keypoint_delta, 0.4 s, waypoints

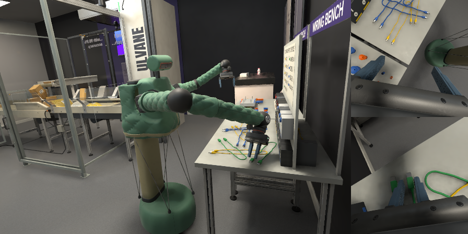R 362 493 970, -40 82 -42, -72 0 69, 24. L 457 208 1831, -5 91 -42, -99 0 11, 110. Base. Camera 1374, -2 24 97, 100 10 0

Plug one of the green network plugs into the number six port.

R499512500500500501500500501 L499500500501500500501499500
